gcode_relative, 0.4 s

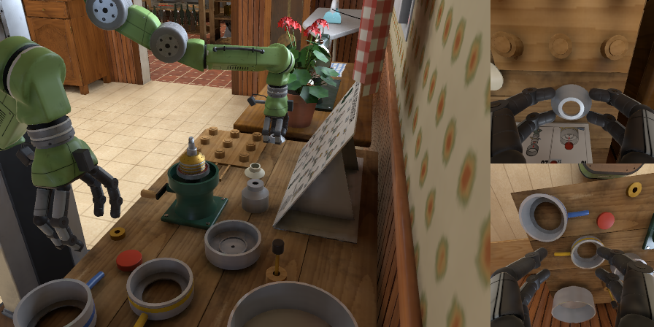R 475 -266 173, 18 1 -98, -6 100 0, 72, tips 18 -44 147, 18 44 147, -18 44 147, -18 -44 147. L 531 438 36, 1 1 -100, -15 99 0, 43, tips 18 29 131, 18 -30 131, -18 -31 131, -18 29 131. Base. Camera 924 -623 574, -37 79 -48, 90 43 1

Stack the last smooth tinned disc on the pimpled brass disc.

T1 G91 G1 X-0.2 Y-0.5 Z0.0 A0.0 B0.0 C0.0 S71.6
T2 G91 G1 X-9.9 Y-66.8 Z66.0 A0.0 B0.2 C0.0 S27.6
